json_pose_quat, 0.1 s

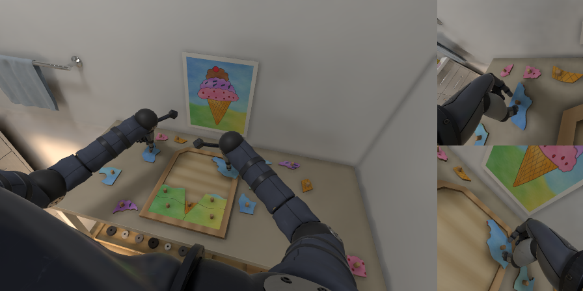R 603 -97 54, 0 -6 -100, 100 10 0, 12, tips 15 27 124, 15 66 125, 7 43 75, -10 40 66, -21 39 59. L 620 241 47, 0 0 -100, -64 -76 0, 11, tips 16 -28 124, 15 -66 125, 6 -43 74, -10 -40 66, -21 -39 59. Base. Camera 62 -170 656, 71 16 -68, 25 -97 4
{"right": {"position": [0.603, -0.097, 0.054], "rotation": [0.022, 0.671, 0.741, -0.021], "gripper": 0.012, "thumb": [0.015, 0.027, 0.124], "index": [0.015, 0.066, 0.125], "middle": [0.007, 0.043, 0.075], "ring": [-0.010, 0.040, 0.066], "little": [-0.021, 0.039, 0.059]}, "left": {"position": [0.620, 0.241, 0.047], "rotation": [0.001, 0.939, -0.343, 0.000], "gripper": 0.011, "thumb": [0.016, -0.028, 0.124], "index": [0.015, -0.066, 0.125], "middle": [0.006, -0.043, 0.074], "ring": [-0.010, -0.040, 0.066], "little": [-0.021, -0.039, 0.059]}, "base": [0.000, 0.000, 0.000]}

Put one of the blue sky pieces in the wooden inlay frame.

{"right": {"position": [0.604, -0.097, 0.052], "index": [0.014, 0.066, 0.125], "middle": [0.006, 0.043, 0.074], "ring": [-0.010, 0.041, 0.066]}, "left": {"thumb": [0.016, -0.028, 0.125], "ring": [-0.010, -0.040, 0.065]}}
